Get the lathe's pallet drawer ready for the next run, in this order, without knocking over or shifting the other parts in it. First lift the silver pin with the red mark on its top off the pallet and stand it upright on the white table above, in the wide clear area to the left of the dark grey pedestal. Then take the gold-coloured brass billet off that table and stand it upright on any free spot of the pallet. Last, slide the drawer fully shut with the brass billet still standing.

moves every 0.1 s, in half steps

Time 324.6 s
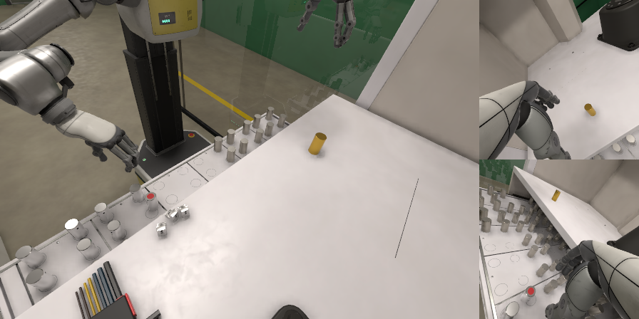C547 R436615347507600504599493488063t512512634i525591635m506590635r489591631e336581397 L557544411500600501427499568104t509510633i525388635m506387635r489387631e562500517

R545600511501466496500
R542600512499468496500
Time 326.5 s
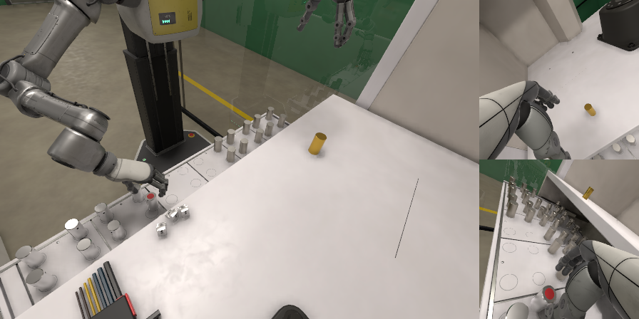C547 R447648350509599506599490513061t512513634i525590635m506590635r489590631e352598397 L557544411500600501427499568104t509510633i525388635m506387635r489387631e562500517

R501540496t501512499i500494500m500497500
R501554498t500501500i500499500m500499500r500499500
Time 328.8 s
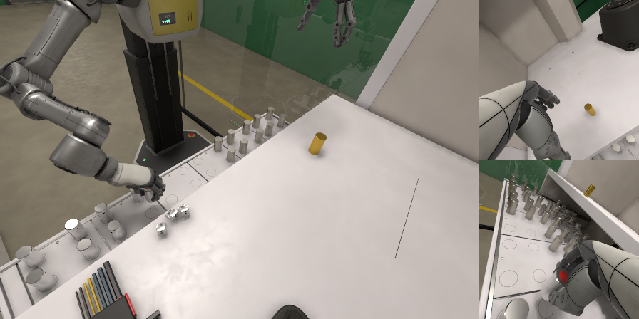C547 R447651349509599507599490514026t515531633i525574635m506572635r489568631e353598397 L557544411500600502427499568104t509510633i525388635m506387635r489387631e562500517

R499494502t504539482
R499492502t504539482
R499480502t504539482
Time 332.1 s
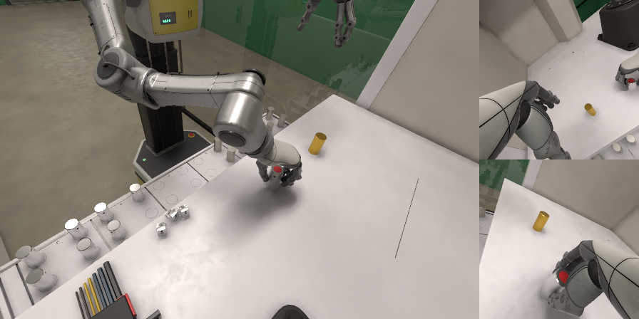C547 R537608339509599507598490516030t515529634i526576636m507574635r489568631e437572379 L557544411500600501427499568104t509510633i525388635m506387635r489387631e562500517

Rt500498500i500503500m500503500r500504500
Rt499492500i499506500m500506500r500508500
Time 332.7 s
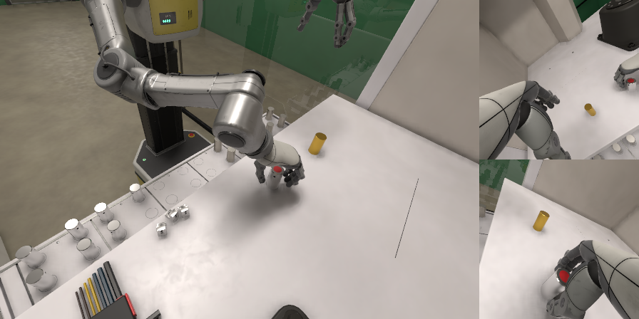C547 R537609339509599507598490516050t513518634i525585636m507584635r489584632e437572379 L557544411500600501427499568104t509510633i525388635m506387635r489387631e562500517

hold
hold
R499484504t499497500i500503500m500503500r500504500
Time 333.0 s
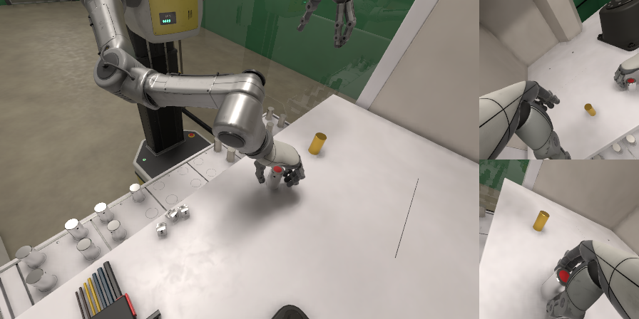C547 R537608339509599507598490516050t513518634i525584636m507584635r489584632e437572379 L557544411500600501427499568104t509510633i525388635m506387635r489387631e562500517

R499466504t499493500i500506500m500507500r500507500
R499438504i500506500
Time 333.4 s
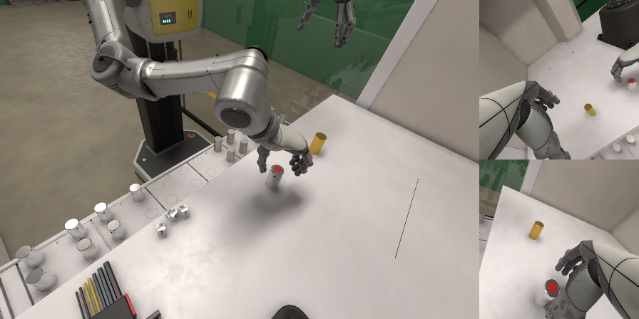C547 R537595340509599507598490516063t512511634i525590636m507590635r489591631e437567377 L557544411500600501427499568104t509510633i525388635m506387635r489387631e562500517

R522424522501502498500
R543454540
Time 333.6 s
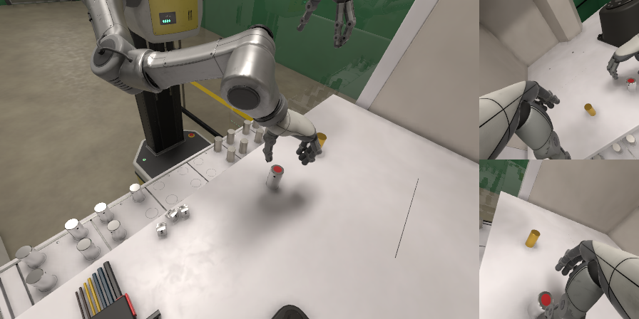C547 R540588342510599507598489515063t512511634i525590636m507590635r489591631e438564377 L557544411500600501427499568104t509510633i525388635m506387635r489387631e562500517

R563482557503504499500
R576492575505504498500
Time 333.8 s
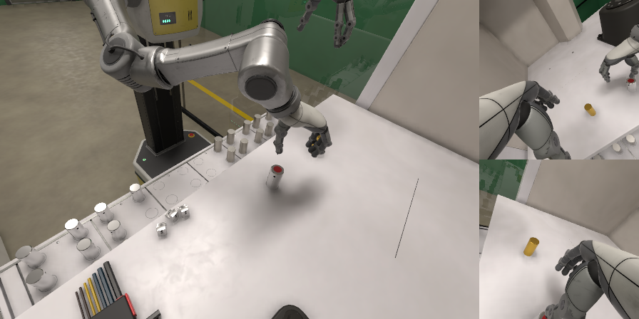C547 R546587347510599508598489514063t512511634i525590636m507591635r489591631e443563379 L557544411500600501427499568104t509510633i525388635m506387635r489387631e562500517

R578490582503506497500
R576486587503506497500
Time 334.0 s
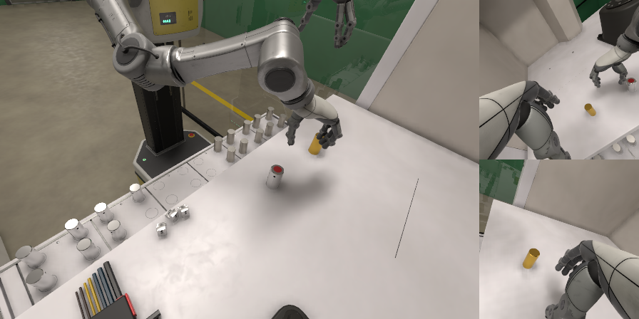C547 R556586357511599509599488511063t512511634i525590636m507591635r489591631e448563382 L557544411500600502427499568104t509510633i525388635m506387635r489387631e562500517

R574484587503506497500
R573490584503504497500
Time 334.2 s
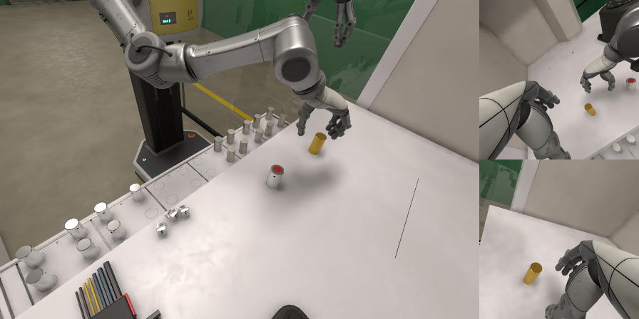C547 R564585365512599510599487509063t512511634i525590636m507591635r489591631e453563385 L557544411500600501427499568104t509510633i525388635m506387635r489387631e562500517

R571500582501504496500
R558518566501504496500
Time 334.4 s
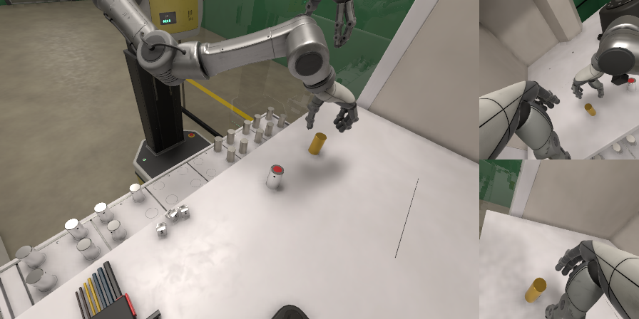C547 R572586374513599511599486508063t512511634i525590636m507591635r489591631e459563390 L557544411500600501427499568104t509510633i525388635m506387635r489387631e562500517

R539530547
R517532525
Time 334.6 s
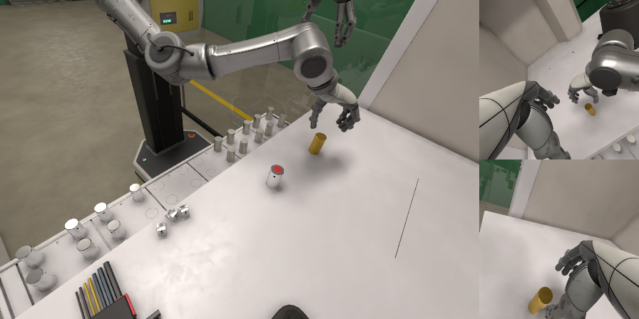C547 R575589378513598511599486507063t512511634i525590636m507591635r489591631e462564393 L558544411500600501427499568104t509510633i525388635m506387635r489387631e562500517

R504524512501500498500
R497512503
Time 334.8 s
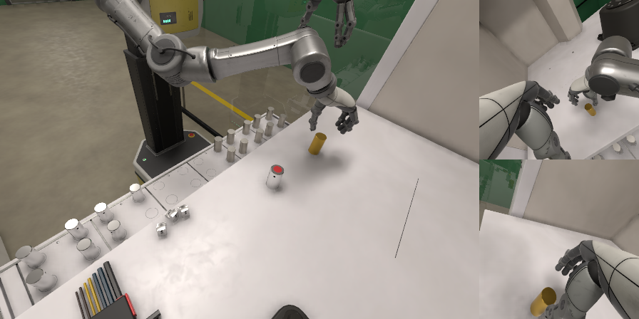C547 R576592378514598512599486507063t512511634i525590636m507591635r489591631e463566394 L558544411500600501427499568104t509510633i525388635m506387635r489387631e562500517

hold
hold
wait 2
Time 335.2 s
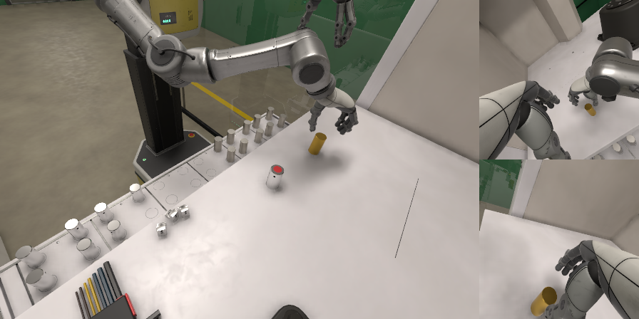C547 R576592378514598512599485507063t512511634i525590636m507591635r489591631e462566394 L558544411500600501427499568104t509510633i525388635m506387635r489387631e562500517

hold
R495500502 L497498501
hold
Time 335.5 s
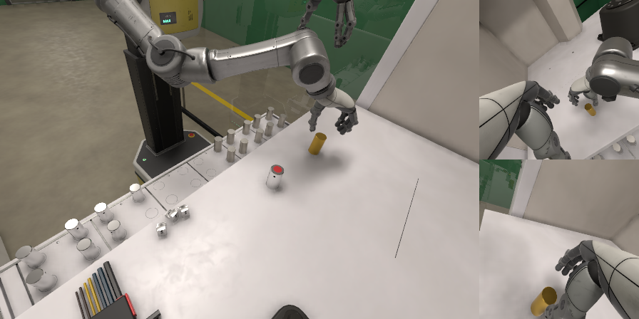C547 R576592378514598512599485507063t512511634i525590636m507591635r489591631e462567394 L558544411500600501427499568104t509510633i525388635m506387635r489387631e562500517

R496498501
hold
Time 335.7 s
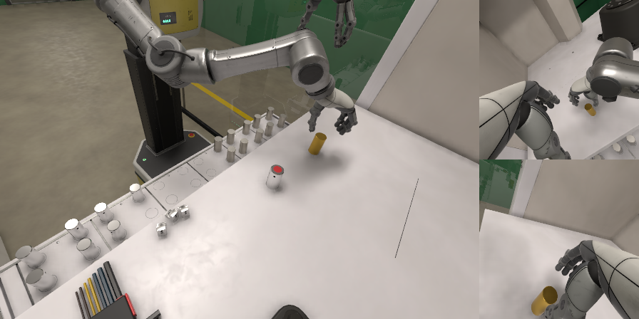C547 R575592378514598512599485507063t512511634i525590636m507591635r489591631e462567394 L558544411500600501427499568104t509510633i525388635m506387635r489387631e562500517

hold
R497508501t500503500i500499500m500498500r500498500
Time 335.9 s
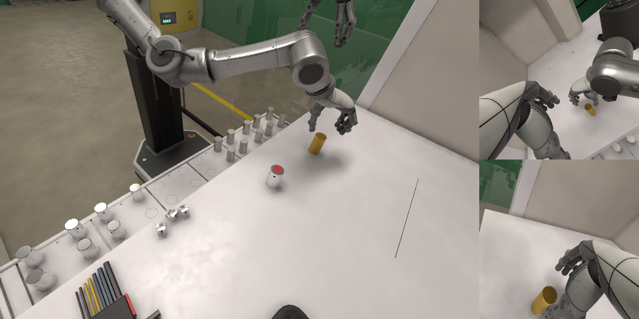C547 R575592378514598512599485507063t512511634i525590636m507591635r489591631e462567394 L558544411500600501427499568104t509510633i525388635m506387635r489387631e562500517

R497520501t501505500i500496500m500495500r500496500
R496538501r500496500
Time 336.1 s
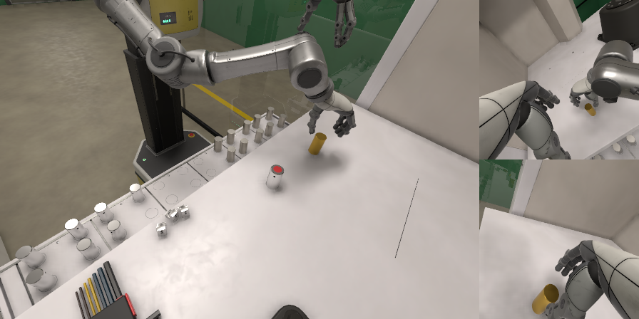C547 R576595378514598512599485507057t513514634i525588636m507587635r489588632e462568394 L558544411500600501427499568104t509510633i525388635m506387635r489387631e562500517

R496550499t500505500i500498500m500499500
R498554499t501514498i499493499m500497499
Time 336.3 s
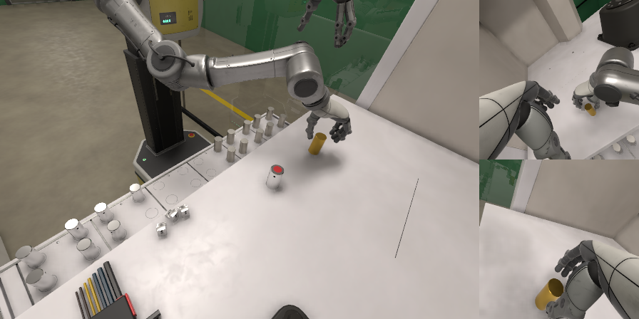C547 R576601377514598512599485507053t513517634i525587636m507587635r489587632e462570395 L558544411500600501427499568104t509510633i525388635m506387635r489387631e562500517

R497546501t500501500i500497500m500498500r500498500
R497534501t500501501i500495500m500494500r500494500e502506505
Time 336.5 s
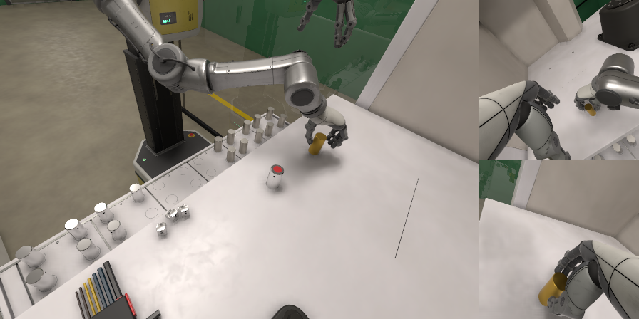C547 R576605377514598512599485507044t514523633i524583635m507585635r489586632e462572396 L558544411500600501427499568104t509510633i525388635m506387635r489387631e562500517

R497520503t500501501i500494500m500492500r500491500e503500503
Rt501508500i500491500m500490500r500490500
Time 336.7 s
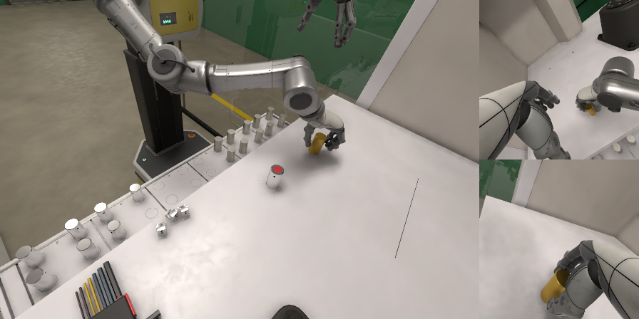C547 R576608377514598512599485507040t514522634i525579635m507579635r489579632e461573396 L558544411500600501427499568104t509510633i525388635m506387635r489387631e562500517

Rt502510500i500490500m500490500r500489500
Rt502510500i500489500m500490500r500489500
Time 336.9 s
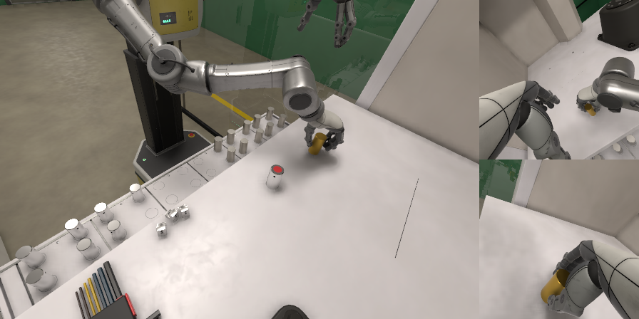C547 R576608378514598512599485507032t515526634i525574635m507574635r489574632e461573396 L557544411500600501427499568104t509510633i525388635m506387635r489387631e562500517

R497498501t500497500i500495500m500498500r500494500
Rt501515496i499492497m500496498
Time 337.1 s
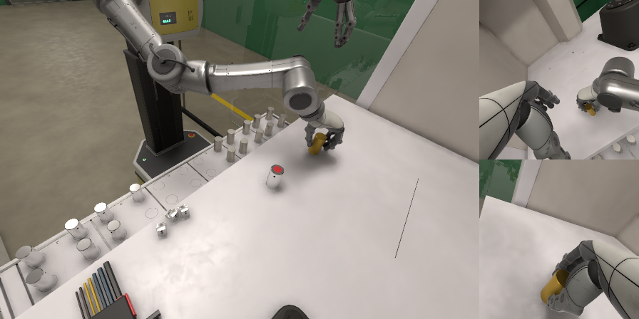C547 R576608377514598512599485507030t514525635i525572636m507572636r489568632e461573396 L558544411500600501427499568104t509510633i525388635m506387635r489387631e562500517

Rt503532488i498484494m499492496
Rt506544481i497477491m499488495
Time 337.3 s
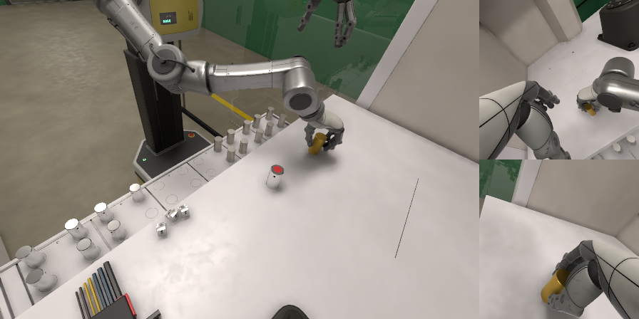C547 R576608377514598512599485507027t515528634i525572635m506572635r489568632e461573396 L558544411500600501427499568104t509510633i525388635m506387635r489387631e562500517

R497496501t505542481
R497484501t505542482i497475491m500486495r500498500
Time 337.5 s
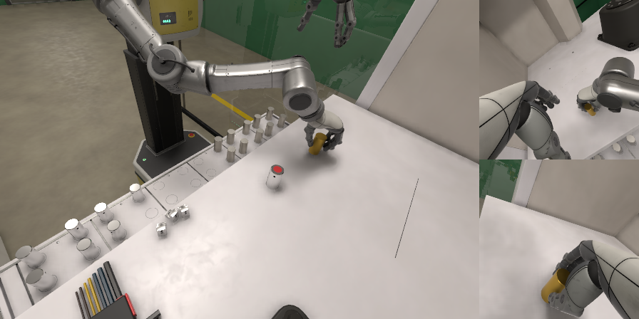C547 R576608377514598512599485507026t515529633i524572635m506572635r489568632e461573396 L557544411500600501427499568104t509510633i525388635m506387635r489387631e562500517

R497470501t505541482i497474490
R497448501t505541482
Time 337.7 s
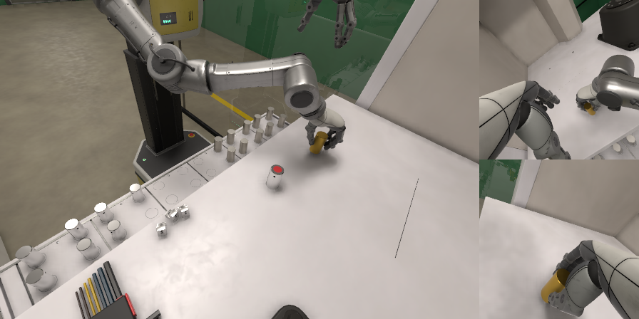C547 R576605377514598512599485507027t515529634i524572635m506572635r489567632e461572396 L558544411500600501427499568104t509510633i525388635m506387635r489387631e562500517

R497434503t505541481
R495438502t505541481
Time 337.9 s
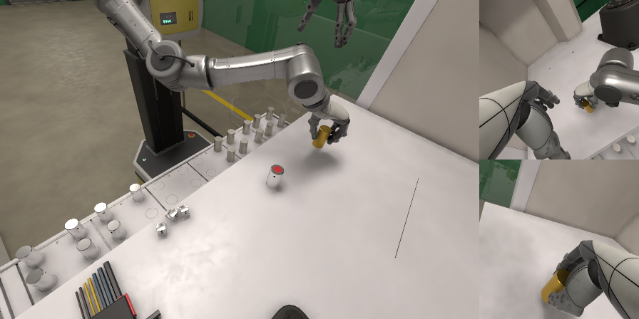C547 R576600377514598512599485507027t515529634i523572635m506572635r489566632e461570395 L558544411500600501427499568104t509510633i525388635m506387635r489387631e562500517

R495458502t504541481
R497478503t504541482
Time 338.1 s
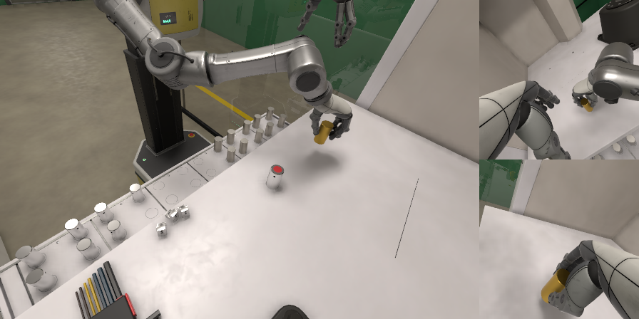C547 R575596377514598511599485507027t515529634i523572635m506572635r489566632e462568394 L557543411500600501427499568104t509510633i525388635m506387635r489387631e562500517

Rt504541482
R497494501t504541481
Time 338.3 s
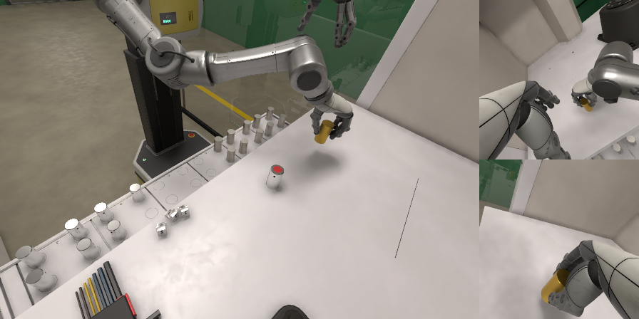C547 R576596377514598512599485507027t515529634i523572635m506572635r489566632e462567394 L558544411500600501427499568104t509510633i525388635m506387635r489387631e562500517

Rt504541481
R495492502t504541481
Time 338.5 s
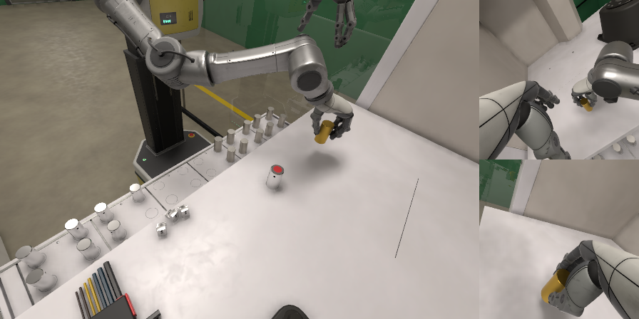C547 R576595377514598512599485507027t515529634i523572635m506572635r489566632e462567394 L558544411500600501427499568104t509510633i525388635m506387635r489387631e562500517

R487488506t504541481
R475484511t503541482
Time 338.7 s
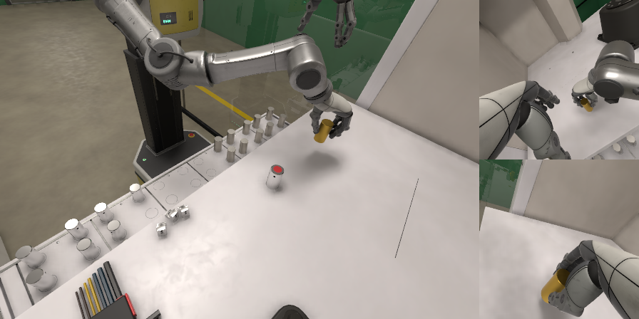C547 R575595378514598512599485507027t515529634i523572635m506572635r489566632e461568394 L558544411500600501427499568104t509510633i525388635m506387635r489387631e562500517

R450482517500498500500t503541482
R425482523500496500500t503541482
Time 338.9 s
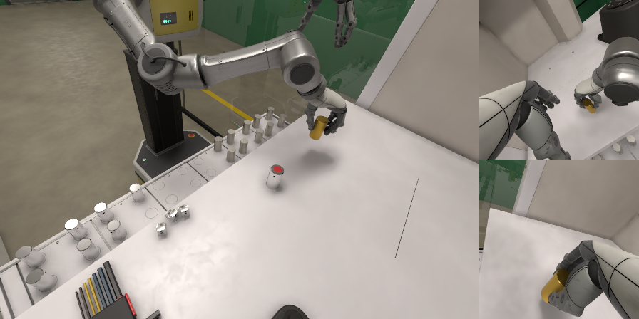C547 R569593380514598511599485508027t515529634i523572635m506572635r489566632e457571391 L558544411500600501427499568104t509510633i525388635m506387635r489387631e562500517

R404486528500494500500t503541482
R395490529502490501500t503541482
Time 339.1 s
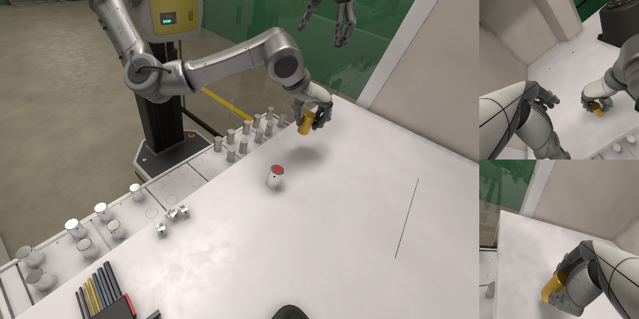C547 R559592383514598511598485510027t515529634i523572635m506572635r489566632e449576388 L558544411500600501427499568104t509510633i525388635m506387635r489387631e562500517

R391500528502488501500t503541482
R394510527502486501500t503541482
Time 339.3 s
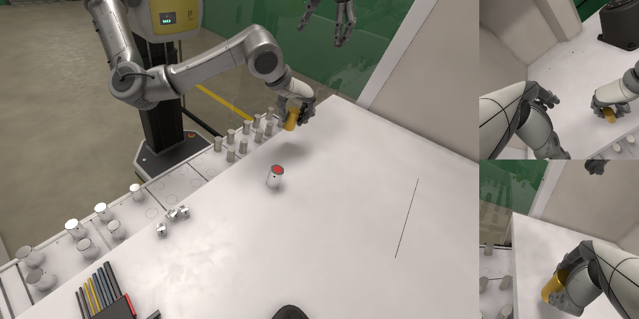C547 R548593386514598512598484514027t515529634i523572635m506572635r489566632e439581385 L557544411500600501427499568104t509510633i525388635m506387635r489387631e562500517

R394524525501484503500t503541482
R396532519501484503500t502541482
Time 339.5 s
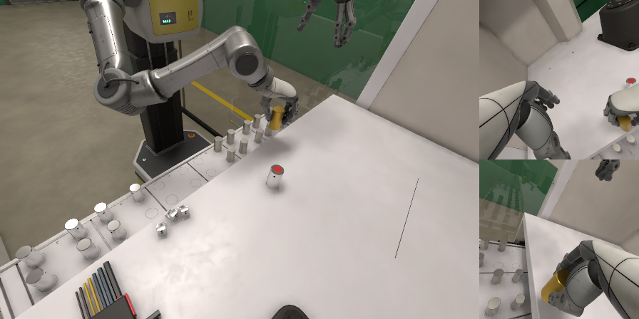C547 R538596388513598512597484519027t515529634i523572635m506572635r489566632e430586383 L557544411500600501427499568104t509510633i525388635m506387635r489387631e562500517

R397542517501484503500t502541482
R400548514501484503500t502541482m500485494
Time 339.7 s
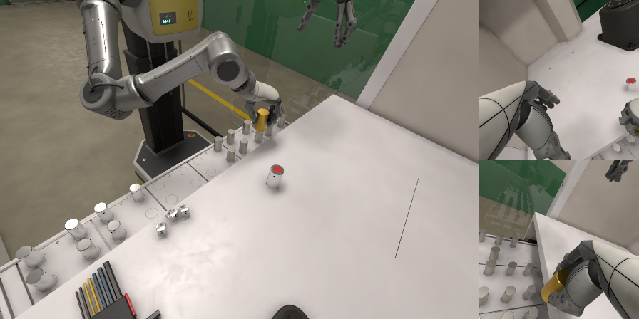C547 R530599389513598513596484523027t515529634i523572635m506572635r489566632e420590382 L557544411500600501427499568104t509510633i525388635m506387635r489387631e562500517

R406554510501484503500t502541482
R411560507501484503500t502541482
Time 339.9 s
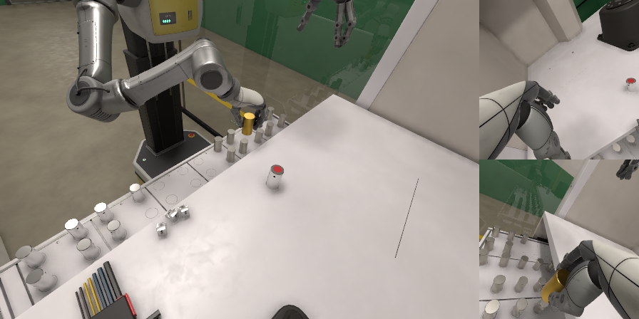C547 R517607391512598514594485529027t515529634i523572635m506572635r489566632e411594382 L557544411500600501427499568104t509510633i525388635m506387635r489387631e562500517

R415568507502484501500t502541482i499474490
R420574506502484501500t502541482
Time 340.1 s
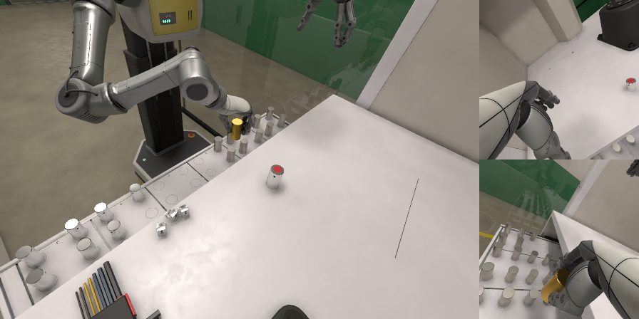C547 R509614391511598515593484535026t515529634i525572636m506572635r489566632e402597383 L557544411500600501427499568104t509510633i525388635m506387635r489387631e562500517

R426582506501484503500t501541482
R435586505501486503500t501541482
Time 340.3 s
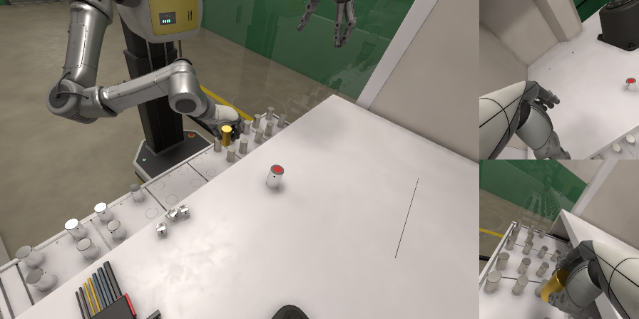C547 R503621392510598515591485538026t515529634i526572635m506572635r489566632e394600385 L557544411500600501427499568104t509510633i525388635m506387635r489387631e562500517

R446590505501486503500t501540482
R454594503500486500500t501540482
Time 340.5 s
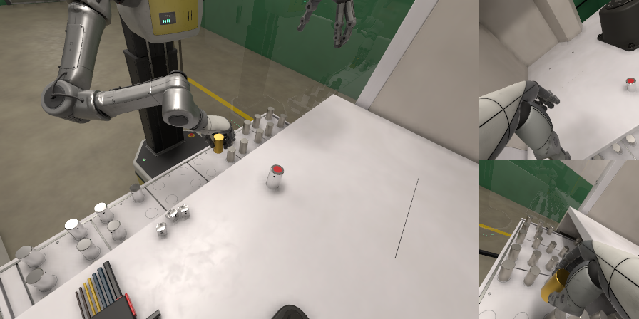C547 R497631392509598516589485543026t515529634i526572635m506572635r489566632e388603388 L557544411500600501427499568104t509510633i525388635m506387635r489387631e562500517

R467598504500488500500t501540482
R478600503500492500500t501540482
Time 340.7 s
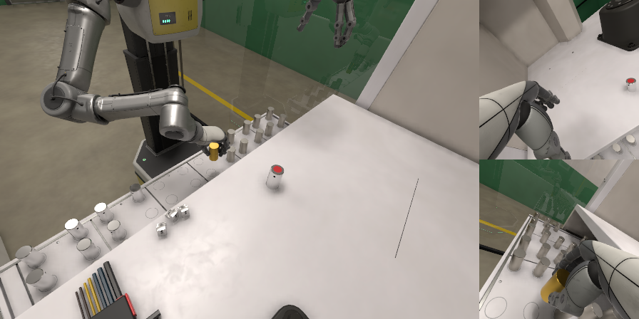C547 R493644392508598517587485547026t515529634i526572635m506572635r489566632e385605391 L557544411500600501427499568104t509510633i525388635m506387635r489387631e562500517

R488590504500494500500t501540482
R492578506t501540482
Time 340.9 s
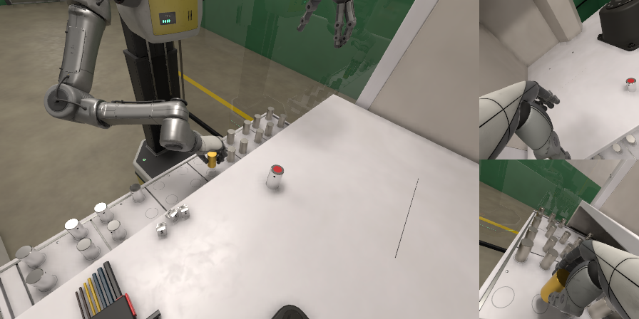C547 R492654392508598517586484549026t515529634i526572635m506572635r489566632e384608393 L557544411500600501427499568104t509510633i525388635m506387635r489387631e562500517

R497556503t501540482
R497540503t501540482
